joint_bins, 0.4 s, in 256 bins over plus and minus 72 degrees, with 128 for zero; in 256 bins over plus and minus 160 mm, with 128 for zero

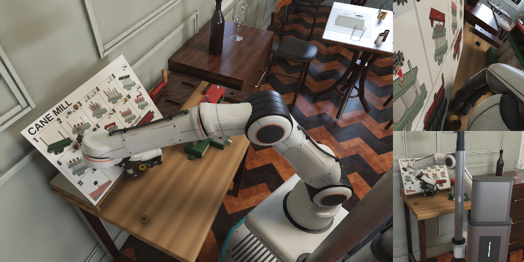R joints -52 35 75 -68 111 96, 524 380 23, 6 1 -100, 28 -96 1, 46, tips 22 33 177, 33 101 178, 9 101 178, -14 58 93, -30 55 84. Torso joints 379. Camera -29 578 792, 53 -43 -73, -63 -78 0

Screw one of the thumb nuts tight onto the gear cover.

128 128 128 128 128 128 32 129 135 127 128 123 127 128 123 127 128 128 126 128 128 126 128
